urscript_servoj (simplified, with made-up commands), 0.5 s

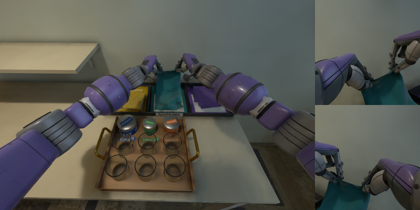R joints 87 30 -64 68 11 -17 70, 766 -104 954, 58 38 -73, 78 2 63, 0, tips 14 37 125, 23 50 125, 7 51 126, -10 43 56. L joints 86 15 -60 60 6 -17 68, 768 -10 945, 55 -45 -71, -78 5 -63, 0, tips 14 -36 125, 24 -47 125, 7 -49 126, -10 -43 56. Torso joints 413. Base. Head 0 46. Camera 173 0 1295, 70 0 -72, 0 -100 0
right: servoj([1.5225, 0.5235, -1.1093, 1.1946, 0.1872, -0.3054, 1.2147])
right: rq_move(255)
right: set_thumb([0.014, 0.037, 0.125])
right: set_index([0.023, 0.050, 0.125])
right: set_middle([0.007, 0.051, 0.126])
right: set_ring([-0.010, 0.043, 0.056])
left: servoj([1.4990, 0.2574, -1.0405, 1.0418, 0.0994, -0.3050, 1.1798])
left: rq_move(255)
left: set_thumb([0.014, -0.036, 0.125])
left: set_index([0.024, -0.047, 0.125])
left: set_middle([0.007, -0.049, 0.126])
left: set_ring([-0.010, -0.043, 0.056])
set_torso([0.413])
set_base([0.000, 0.000, 0.0000])
set_head([0.0015, 0.7986])

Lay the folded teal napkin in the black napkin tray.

right: servoj([1.5151, 0.4971, -1.0970, 1.1436, 0.1680, -0.2727, 1.2097])
right: set_thumb([0.017, 0.053, 0.120])
right: set_index([0.021, 0.042, 0.123])
right: set_middle([0.006, 0.043, 0.122])
left: servoj([1.5021, 0.2330, -1.0360, 0.9795, 0.0879, -0.2612, 1.1776])
left: set_thumb([0.017, -0.054, 0.120])
left: set_index([0.022, -0.042, 0.122])
left: set_middle([0.006, -0.042, 0.123])
left: set_ring([-0.010, -0.042, 0.056])
